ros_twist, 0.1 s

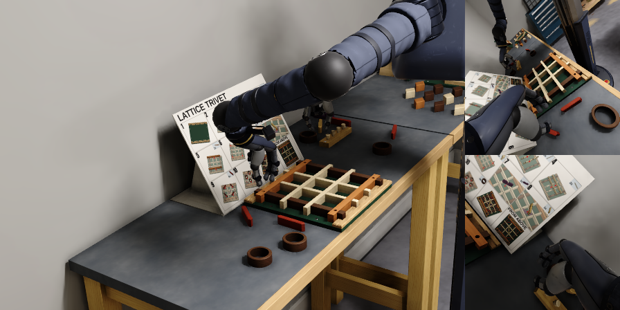R 370 -198 90, 1 0 -100, 100 -3 1, 22, tips 14 28 124, 24 65 125, 7 65 125, -10 40 66, -21 39 60. L 414 308 142, 0 0 -100, 37 93 0, 23, tips 15 -28 124, 24 -66 126, 6 -66 126, -10 -40 66, -21 -39 59. Base. Camera -2 1783 866, 29 -87 -39, -95 -29 -6

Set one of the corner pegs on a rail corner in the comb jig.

right_twist: {linear: {x: -0.034, y: -0.173, z: -0.012}, angular: {x: -0.04, y: -0.01, z: 0.20}}
right_gripper: {position: 0.022}
right_thumb: {thumb_x: 0.000, thumb_y: 0.000, thumb_z: 0.000}
right_index: {index_x: 0.000, index_y: 0.000, index_z: 0.000}
right_middle: {middle_x: 0.000, middle_y: 0.000, middle_z: 0.000}
right_ring: {ring_x: 0.000, ring_y: 0.000, ring_z: 0.000}
right_little: {little_x: 0.000, little_y: 0.000, little_z: 0.000}
left_twist: {linear: {x: 0.000, y: 0.000, z: 0.000}, angular: {x: 0.00, y: 0.00, z: 0.00}}
left_gripper: {position: 0.024}
left_thumb: {thumb_x: 0.000, thumb_y: 0.000, thumb_z: 0.000}
left_index: {index_x: 0.000, index_y: 0.000, index_z: 0.000}
left_middle: {middle_x: 0.000, middle_y: 0.000, middle_z: 0.000}
left_ring: {ring_x: 0.000, ring_y: 0.000, ring_z: 0.000}
left_little: {little_x: 0.000, little_y: 0.000, little_z: 0.000}
cmd_vel: {linear: {x: 0.000, y: 0.000}, angular: {z: 0.00}}
